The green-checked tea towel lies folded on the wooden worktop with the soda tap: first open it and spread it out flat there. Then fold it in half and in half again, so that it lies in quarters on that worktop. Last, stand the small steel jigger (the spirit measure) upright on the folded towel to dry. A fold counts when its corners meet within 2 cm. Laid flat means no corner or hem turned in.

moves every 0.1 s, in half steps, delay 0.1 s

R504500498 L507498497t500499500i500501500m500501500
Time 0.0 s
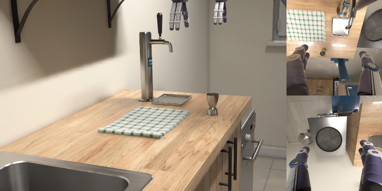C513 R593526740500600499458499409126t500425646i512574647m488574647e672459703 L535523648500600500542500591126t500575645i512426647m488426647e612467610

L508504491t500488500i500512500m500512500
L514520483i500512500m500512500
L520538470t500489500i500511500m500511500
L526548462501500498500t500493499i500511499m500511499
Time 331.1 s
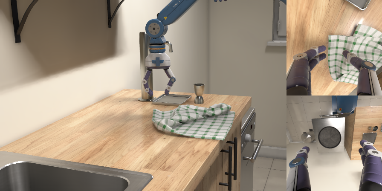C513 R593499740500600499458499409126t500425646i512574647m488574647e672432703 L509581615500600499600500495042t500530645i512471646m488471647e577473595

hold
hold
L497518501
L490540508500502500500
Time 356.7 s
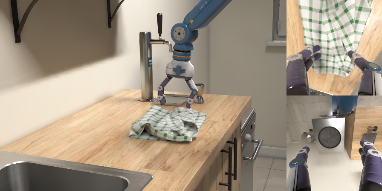C513 R593499740500600499458499409126t500425646i512574647m488574647e672431703 L522583576487599505596514474070t500544645i512457646m488457647e591472545

L514502411
L515500424
L516498444
L516494470
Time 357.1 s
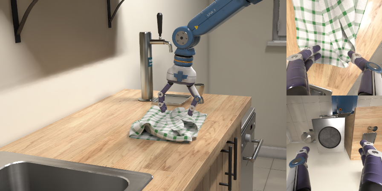C513 R593499740500600499458499409126t500425646i512574647m488574647e672431703 L522585561487599504596514475070t500544645i512457646m488457647e597482531

hold
hold
hold
L521508487
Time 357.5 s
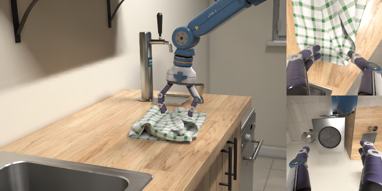C513 R593499740500600499458499409126t500425646i512574647m488574647e672431703 L521584560487599503596514475070t500544645i512457646m488457647e598484530

L520524485
L518534483
L517538485
L518534491
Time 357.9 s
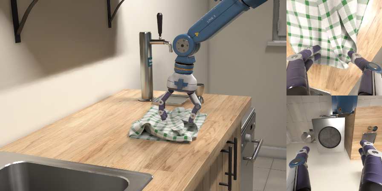C513 R593499740500600499458499409126t500425646i512574647m488574647e672431703 L522591558487599503596513475070t500544645i512457646m488457647e596484532

L519526496
L521516505
L521506512
L522498517500500500500
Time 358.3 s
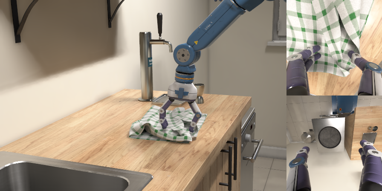C513 R593499740500600499458499409126t500425646i512574647m488574647e672431703 L522598560487599503596513475070t500544645i512457646m488457647e592485536

L521494519
L521492519
L521492519
L521494519
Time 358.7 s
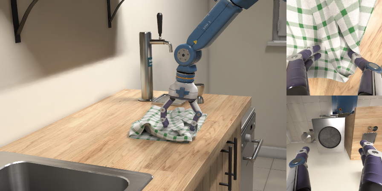C513 R593499740500600499458499409126t500425646i512574647m488574647e672431703 L524598566487599504596514475070t500544645i512457646m488457647e590483539

L521494519
L522494517498502499500
L523494516
L525494517500504500500
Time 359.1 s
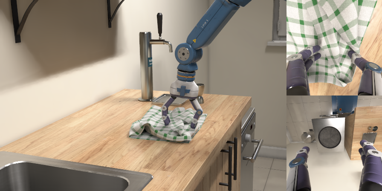C513 R593499740500600499458499409126t500425646i512574647m488574647e672431703 L525598571487599503596513474070t500544645i512457646m488457647e588480543

L525494517500504500500
L526494515
L526494515497504501500
L526494515
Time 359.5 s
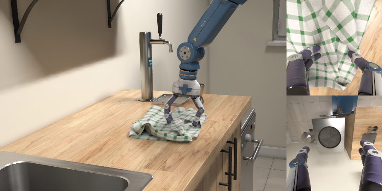C513 R593499740500600499458499409126t500425646i512574647m488574647e672431703 L528598577487599504595513473070t500544645i512457646m488457647e587479546

L527494513500506500500
L530496513
L531496511498506499500
L531496511497506501500
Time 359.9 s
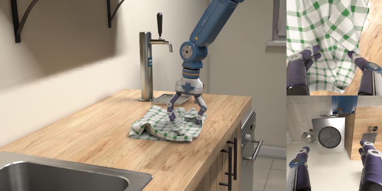C513 R593499740500600499458499409126t500425646i512574647m488574647e672431703 L531598582487599504595513470070t500544645i512457646m488457647e586477549

L529496510499506502500
L531496511500506500500
L532496510498506499500
L533496508
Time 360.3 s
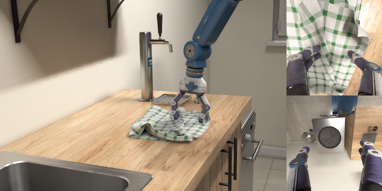C513 R593499740500600499458499409126t500425646i512574647m488574647e672431703 L534598586488599505594513467070t500544645i512457646m488457647e585475551

L534496506499506502500
L537496506500506500500
L538496504500506500500
L538498501498506499500
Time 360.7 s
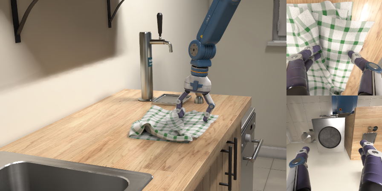C513 R593499740500600499458499409126t500425646i512574647m488574647e672431703 L539598590488599505593513465070t500544645i512457646m488457647e585474552

L538498501498506499500
L539498502
L539498502499504502500
L542500499498504499500
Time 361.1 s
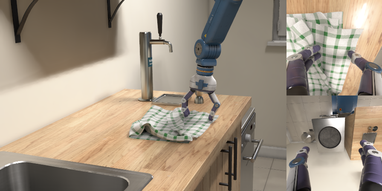C513 R593499740500600499458499409126t500425646i512574647m488574647e672431703 L544598592488599505592513463070t500544645i512457646m488457647e586473552

L544500499498504499500
L543498497500504500500
L546498497500504500500
L544496496
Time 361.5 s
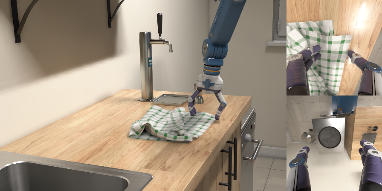C513 R593499740500600499458499409126t500425646i512574647m488574647e672431703 L551598594487599506590514460070t500544645i512457646m488457647e587473550

L542492495499502497500
L538478494
L532464492
L514456490498490496500
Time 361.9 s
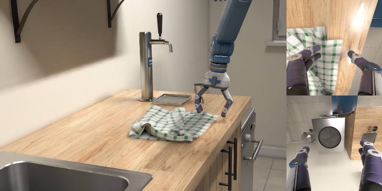C513 R593499740500600499458499409126t500425646i512574647m488574647e672431703 L556595595487599506590514459070t500544645i512457646m488457647e590474545

L496456488497478493500
L472458488497464491500
L452462489498454489500
L439464490497448486500
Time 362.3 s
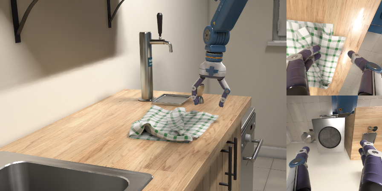C513 R594499740500600499458499409126t500425646i512574647m488574647e672431703 L551587595491600502597509476070t500544645i512457646m488457647e593468546

L439466490499446487500
L450470493499454490500
L462474491500462493500
L484484492501478496500
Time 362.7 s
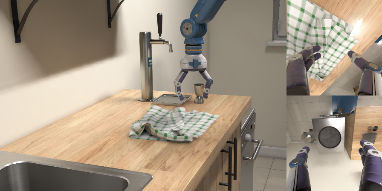C513 R593499740500600499458499409126t500425646i512574647m488574647e672431703 L538580595499600499599501511070t500544645i512457646m488457647e589462560

L501492491
hold
hold
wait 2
L510512492498514499500t500488500i500512500m500512500
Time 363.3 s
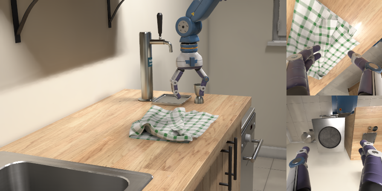C513 R593499740500600499458499409126t500425646i512574647m488574647e672431703 L536579595500600500598500517070t500544645i512457646m488457647e588461562

L511528491498532499500
L511544491498546499500t500488500i500512500m500512500
L511552491500554500500t500489500i500512500m500512500
L512552489500552500500t500497500i500503500m500503500
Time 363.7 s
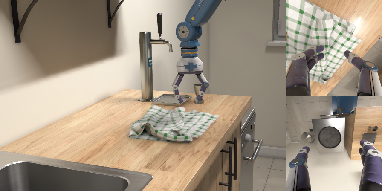C513 R593499740500600499458499409126t500425646i512574647m488574647e672431703 L536585595500600500600499497048t500533645i512468647m488468647e586464565

L512546489500542500500t500489498i500508498m500509498
L511540491500526500500t500499500i500501500m500502500
L510534492499512502500t500491498i500508498m500508498
L510524492499504502500t500500501i500502501m500501501
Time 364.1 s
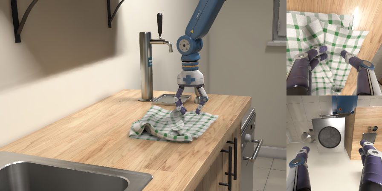C513 R593499740500600499458499409126t500425646i512574647m488574647e672431703 L537596595501600500594499467031t500524644i512475646m488476646e581470568

L510518492t500495499i500504499m500504499
L508508491t500503501i500498501m500498501
Lt500502501i500499501
hold
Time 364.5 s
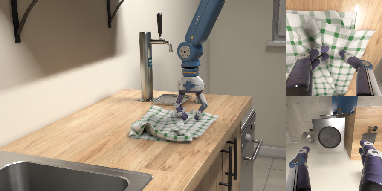C513 R593499740500600499458499409126t500425646i512574647m488574647e672431703 L537600595500600500594500465026t500522644i512479645m488479645e579472570

Lt500503501
Lt500497501i500504501m500503501
L508500491
L508500491t500496500i500505500m500504500
Lt500495500i500506500m500505500
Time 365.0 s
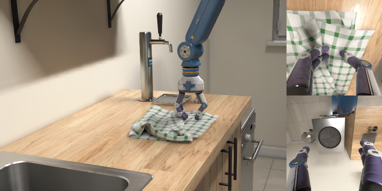C513 R594499740500600499458499409126t500425646i512574647m488574647e672431703 L537600595500600500594500465025t500522646i512480647m488480646e579472570

Lt500495500i500506500m500505500
Lt500495500i500506500
Lt500495500i500506500m500505500
Lt500494500i500506499m500505500
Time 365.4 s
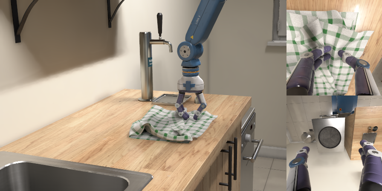C513 R594499740500600499458499409126t500425646i512574647m488574647e672431703 L537600595500600500594500465016t500517646i512485647m488484647e579472570

Lt500495500i500507499m500505500
Lt500494499i500507499m500505500
Lt500499500m500505500
Li500505500m500505500
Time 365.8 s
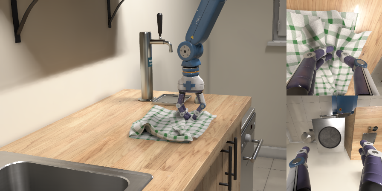C513 R594499740500600499458499409126t500425646i512574647m488574647e672431703 L537600595500600500594500465006t500513646i512491647m488488647e579472570

Li500505500m500506500
Li500505500m500506500
Li500505500m500506500
Lt500497499i500501499m500503499
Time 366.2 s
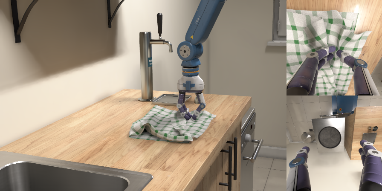C513 R594499740500600499458499409126t500425646i512574647m488574647e672431703 L537600595500600500594500465003t500514646i512496647m488492648e579472570

Lt500488495i500507496m500509496
Lt500479490i500514492m500515492
Lt500475487i500518490m500519490
Li500517491
L508498491
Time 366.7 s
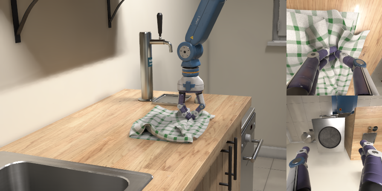C513 R593499740500600499458499409126t500425646i512574647m488574647e672431703 L537600595500600500594500465000t500509644i512499646m488498645e579472570

hold
L506498492m500514493
hold
L506498492
hold
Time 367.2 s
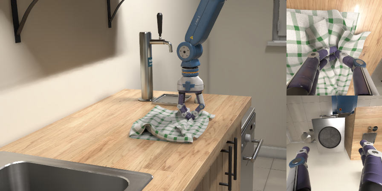C513 R594499740500600499458499409126t500425646i512574647m488574647e672431703 L537600595500600500594500465000t500509644i512499646m488498645e579472571

L506498492
L504498493
hold
hold
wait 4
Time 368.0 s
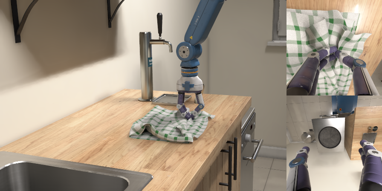C513 R594499740500600499458499409126t500425646i512574647m488574647e672431703 L536600595500600500594500465000t500509644i512499646m488498645e579473571

L506494492
L504490493
L504484493
L506480494
L506482494
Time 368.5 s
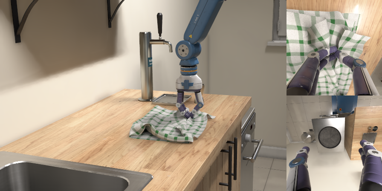C513 R593499740500600499458499409126t500425646i512574647m488574647e672431703 L535598595500600500594500465000t500509644i512499646m488498645e579472571

L506484494
hold
hold
hold
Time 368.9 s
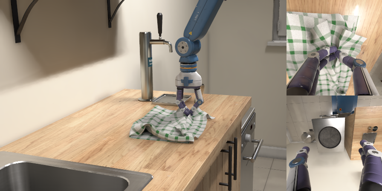C513 R593499740500600499458499409126t500425646i512574647m488574647e672431703 L535596596500600500594500465000t500509644i512499646m488498645e580470571

hold
L505496496
L502496501
L498496506
L496496509
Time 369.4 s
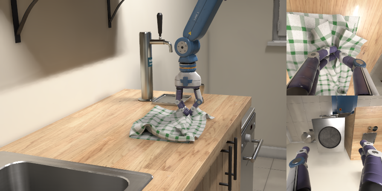C513 R593499740500600499458499409126t500425646i512574647m488574647e672431703 L535596597500600500594500465000t500509644i512499646m488498645e580470572

L493498510
L493498510
L493496510
L493496510
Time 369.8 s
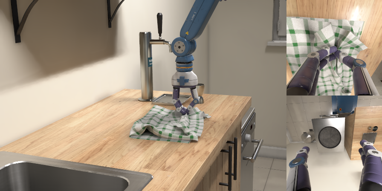C513 R593499740500600499458499409126t500425646i512574647m488574647e672431703 L532596600501600500594499465000t500509644i512499646m488498645e579471578

L494498513
L494498513
L493496510
L497496505
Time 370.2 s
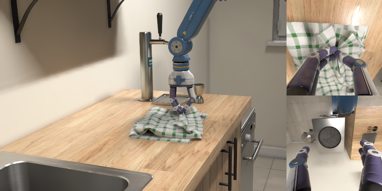C513 R593499740500600499458499409126t500425646i512574647m488574647e672431703 L529596604500600500594499465000t500509644i512499646m488498645e578471583

L500498500
hold
hold
hold
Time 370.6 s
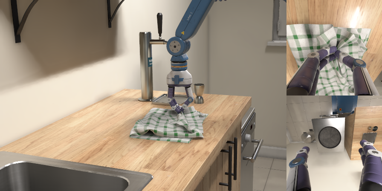C513 R593499740500600499458499409126t500425646i512574647m488574647e672431703 L528597606500600500594500465000t500509644i512499646m488498645e577472585

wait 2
Lt500480489i500516492
Lt500487493i500508495m500506496
Lt500501499i500493500m500493500
Lt500511501i500483501m500483501
Lt500513502i500481501m500482502
Lt500512502
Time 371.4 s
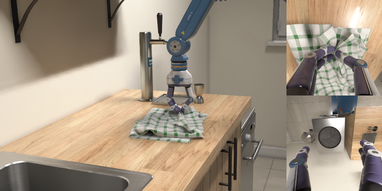C513 R593499740500600499458499409126t500425646i512574647m488574647e672431703 L528596606500600500594500465007t500514644i512489646m488489645e577472585

Lt500505501i500493501m500494501
Li500499500
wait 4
L504496491
hold
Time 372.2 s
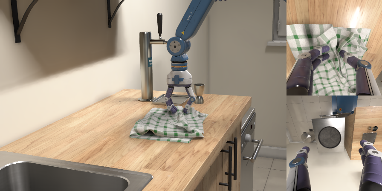C513 R593499740500600499458499409126t500425646i512574647m488574647e672431703 L528597606500600500594500465025t500521646i512480646m488480647e577472585

hold
hold
L504486493t500511500i500488500m500489500
L506474494t500518500i500482500m500482500
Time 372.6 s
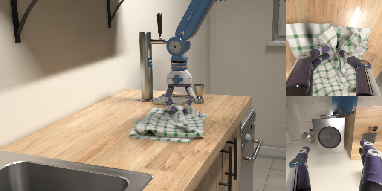C513 R593499740500600499458499409126t500425646i512574647m488574647e672431703 L528596606500600500594500465025t500522646i512480646m488480647e578472585

L506464494
L506456494496498502500
L509450501492492504500
L512446508489488505500
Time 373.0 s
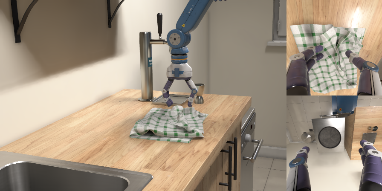C513 R593499740500600499458499409126t500425646i512574647m488574647e672431703 L528589606499600499594500466059t500539646i512463647m488463647e580467583

L512450515488486507500
L512458515488486507500
L510474507491492503500
hold
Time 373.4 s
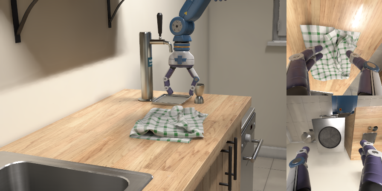C513 R593499740500600499458499409126t500425646i512574647m488574647e672431703 L530580610495599491597502474060t500539646i512462646m488462647e585460588

hold
hold
hold
L510502492500514500500
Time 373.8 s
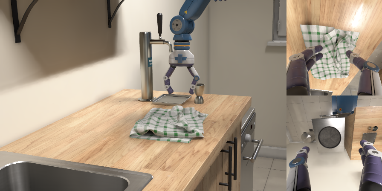C513 R593499740500600499458499409126t500425646i512574647m488574647e672431703 L530579610496599490597502474060t500539646i512462646m488462647e585459590

L516506491498532499500
L521510487497546501500
L524514482497556501500
L525514481498560499500
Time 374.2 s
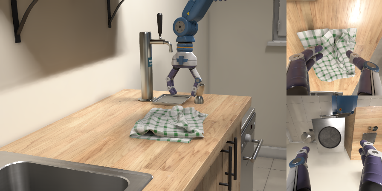C513 R593499740500600499458499409126t500425646i512574647m488574647e672431703 L532581609493599491587501451060t500539646i512462646m488462647e585459588

L527514482497560498500
L527514482494560498500
L527516482494560498500
L526514483496552499500
